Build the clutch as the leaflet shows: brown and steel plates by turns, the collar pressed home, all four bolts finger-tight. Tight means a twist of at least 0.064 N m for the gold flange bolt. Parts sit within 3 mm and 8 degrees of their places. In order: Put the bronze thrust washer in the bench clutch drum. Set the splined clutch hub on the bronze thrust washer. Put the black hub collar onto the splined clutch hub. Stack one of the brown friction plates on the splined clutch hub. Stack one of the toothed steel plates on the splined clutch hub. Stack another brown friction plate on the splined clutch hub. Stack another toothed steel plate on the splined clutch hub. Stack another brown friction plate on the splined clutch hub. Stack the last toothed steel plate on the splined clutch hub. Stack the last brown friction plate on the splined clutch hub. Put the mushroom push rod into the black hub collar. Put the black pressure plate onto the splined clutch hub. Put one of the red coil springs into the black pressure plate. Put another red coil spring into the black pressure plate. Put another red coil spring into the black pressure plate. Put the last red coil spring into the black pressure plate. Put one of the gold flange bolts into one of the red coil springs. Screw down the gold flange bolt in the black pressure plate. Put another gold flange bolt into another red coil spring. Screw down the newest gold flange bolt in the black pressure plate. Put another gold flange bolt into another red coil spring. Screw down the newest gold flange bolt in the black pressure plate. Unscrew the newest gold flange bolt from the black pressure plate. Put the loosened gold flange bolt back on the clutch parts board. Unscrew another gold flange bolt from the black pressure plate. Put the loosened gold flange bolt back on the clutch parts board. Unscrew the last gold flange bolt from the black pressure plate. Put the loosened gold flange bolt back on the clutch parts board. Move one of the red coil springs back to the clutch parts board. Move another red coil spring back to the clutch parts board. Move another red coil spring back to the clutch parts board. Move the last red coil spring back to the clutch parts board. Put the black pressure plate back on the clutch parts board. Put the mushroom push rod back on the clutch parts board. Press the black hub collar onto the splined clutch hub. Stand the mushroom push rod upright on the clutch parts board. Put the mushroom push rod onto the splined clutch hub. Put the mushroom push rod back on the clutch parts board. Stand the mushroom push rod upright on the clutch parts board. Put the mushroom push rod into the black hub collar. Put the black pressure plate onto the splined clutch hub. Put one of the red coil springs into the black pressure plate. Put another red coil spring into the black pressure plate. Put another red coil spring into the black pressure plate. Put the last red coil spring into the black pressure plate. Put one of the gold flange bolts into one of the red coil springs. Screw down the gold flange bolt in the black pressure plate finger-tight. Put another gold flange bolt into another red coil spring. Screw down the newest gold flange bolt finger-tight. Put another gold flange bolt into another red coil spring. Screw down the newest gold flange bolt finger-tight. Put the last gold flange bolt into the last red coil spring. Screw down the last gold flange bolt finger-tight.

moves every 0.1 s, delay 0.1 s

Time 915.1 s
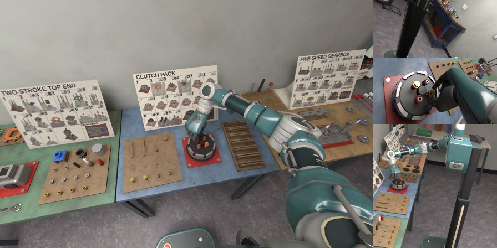C553 R516656347500600500438500421009t515530625i515564626m506543574r490540566l478539560e576592306 E489553

R500499499
Rt500502500i500497500
Rt500506500i500493500
Ri501493500
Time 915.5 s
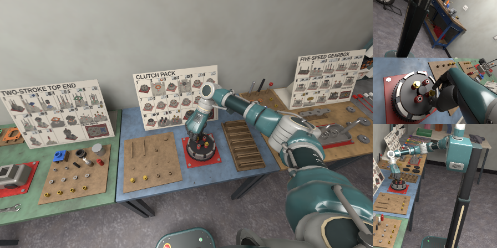C553 R516656347500600500438500421006t515532625i515562626m506543574r490540566l478539560e576592306 E489553

Rt500506500i501493500
Rt500502499i500497499
Rt501505498i501493497r500500499l501500499
Rt501510497i502489496m500500497r500500497l501500497
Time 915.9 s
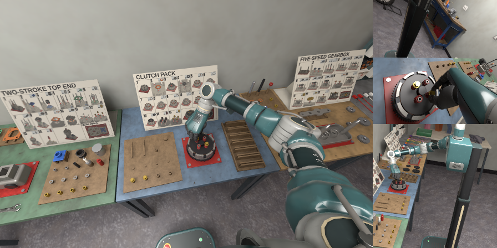C553 R516656347500600500438500421001t515534625i516558626m506543574r490540566l479539559e576592306 E489553

hold
Rm500500497r500500497l501500497
Rm500500497r500500497l501501497
Rm500500497r500500497
